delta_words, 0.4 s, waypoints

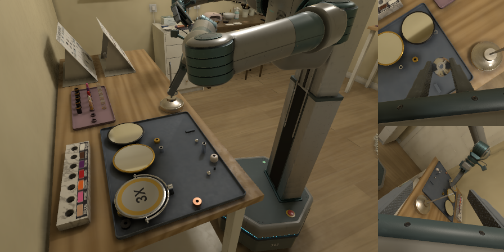R -11 307 1260, 20 33 -92, -57 -72 -39, 128. L -64 431 849, -45 89 2, 5 0 100, 40. Base. Camera 614, 0 58 81, 100 0 0

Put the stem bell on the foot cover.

R right 0 L left 17 up 88 away 145 cw 21 close 10 B500500500
